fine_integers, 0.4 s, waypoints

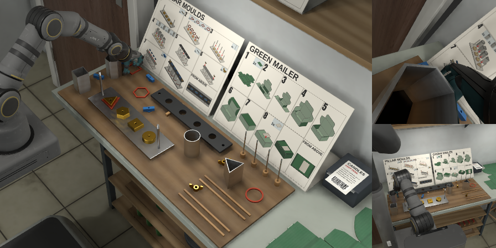R 613 102 9, 0 0 -100, 99 13 0, 28, tips 13 12 91, 13 68 91, 5 37 56. Base. Camera -300 -1237 1349, 46 53 -71, 76 -65 1
61272,10203,913,20703,23623,-27,2785,1327,1178,9098,1326,6774,9130,532,3672,5606,0,0,0

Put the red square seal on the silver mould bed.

61251,10220,2215,20700,23634,-48,1276,1312,1621,8998,1327,6197,9053,532,3772,5505,7,20,-5
